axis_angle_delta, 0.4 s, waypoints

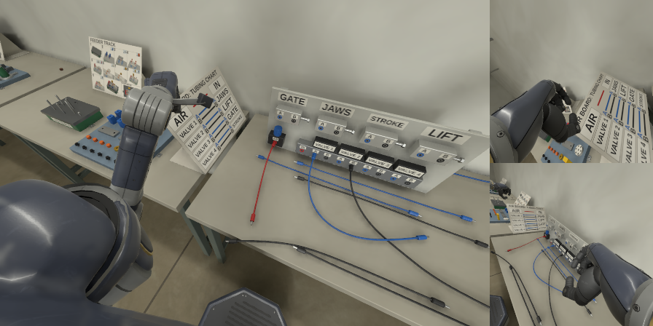R 382 -473 1271, 1 44 -90, 82 51 26, 10, tips 17 29 106, 18 64 108, 6 44 74, -10 40 66, -21 39 59. L 481 414 1204, 47 32 -82, -67 -47 -57, 9, tips 18 -30 106, 18 -64 108, 7 -43 75, -10 -40 66, -22 -39 60. Base. Head 24 50. Camera 105 32 1513, 59 26 -77, 41 -91 0

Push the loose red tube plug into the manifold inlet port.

right position: -0.1 -0.2 -0.1; rotation: 0.55 -0.82 0.13 0.1; gripper: 0.9; thumb: 0.0 0.1 -0.1; index: 0.0 0.0 0.0; middle: 0.0 0.0 0.0; ring: 0.0 0.0 0.0; little: 0.0 0.1 -0.1
left position: -0.1 -0.2 0.1; rotation: 0.67 -0.73 0.11 0.1; gripper: 0.9; thumb: 0.0 0.0 0.0; index: 0.0 0.0 0.0; ring: 0.0 0.0 0.0; little: 0.0 0.1 -0.1
base: -1.3 -10.4 -12.4
